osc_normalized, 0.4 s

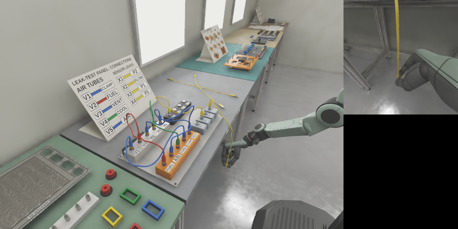R 518 21 589, -1 57 -82, 100 1 -1, 0, tips 19 42 148, 22 67 150, 8 52 79, -13 50 70. Base. Camera 373 808 1410, 45 -70 -55, -85 -53 -2

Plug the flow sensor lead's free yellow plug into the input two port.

[-0.045, 0.004, 0.088, 0.031, 0.004, 0.028, 0.99, 0.000, 0.000, 0.000, 0.000, 0.000, 0.000, 0.000, 0.008, -0.006, 0.000, 0.006, -0.015, 0.000, 0.000, 0.000]
